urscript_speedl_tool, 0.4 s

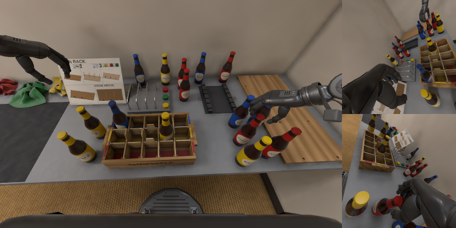R 343 408 299, 0 100 0, -81 0 58, 43, tips 15 18 124, 21 76 126, 4 76 126, -13 76 122, -28 79 109. L -379 277 369, 7 100 5, -82 9 -57, 40, tips 15 -19 125, 21 -74 125, 4 -74 126, -13 -75 122, -28 -76 110. Base. Head 0 52. Camera 1422, 0 79 61, 100 0 0

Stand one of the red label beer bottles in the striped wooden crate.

speedl(in_tool([-0.001, -0.001, 0.014, 0.00, 0.00, 0.00]), a=5) # right
rq_move(141) # right
set_thumb([0.000, 0.000, 0.000]) # right
set_index([0.000, 0.000, 0.000]) # right
set_middle([0.000, 0.000, 0.000]) # right
set_ring([0.000, -0.005, 0.001]) # right
set_little([0.000, -0.005, 0.000]) # right
speedl(in_tool([0.000, 0.000, 0.000, 0.00, 0.00, 0.00]), a=5) # left
rq_move(148) # left
set_thumb([0.000, 0.000, 0.000]) # left
set_index([0.000, 0.000, 0.000]) # left
set_middle([0.000, 0.000, 0.000]) # left
set_ring([0.000, 0.000, 0.000]) # left
set_little([0.000, 0.000, 0.000]) # left
set_base([0.000, 0.000, 0.000])
set_head([0.00, 0.00])
